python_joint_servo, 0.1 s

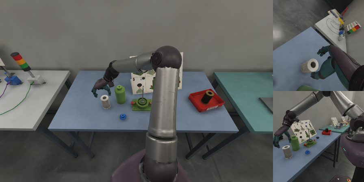R joints 32 45 41 87 10 43 -78, 591 67 134, 0 0 -100, 39 92 0, 73, tips 15 3 124, 24 91 126, 6 91 125, -10 40 66, -21 39 59. Torso joints 717. Base. Camera 13 116 742, 60 -32 -73, -47 -88 0
arm.servo_j([0.565, 0.793, 0.720, 1.526, 0.178, 0.743, -1.364])
arm.gripper.move(0.073)
arm.move_thumb(0.015, 0.003, 0.124)
arm.move_index(0.024, 0.091, 0.126)
arm.move_middle(0.006, 0.091, 0.125)
arm.move_ring(-0.010, 0.040, 0.066)
arm.move_little(-0.021, 0.039, 0.059)
torso.move(0.717)
base.move(0.000, 0.000, 0.000)

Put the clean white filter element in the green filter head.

arm.servo_j([0.563, 0.812, 0.715, 1.528, 0.174, 0.727, -1.373])
arm.move_middle(0.006, 0.092, 0.125)
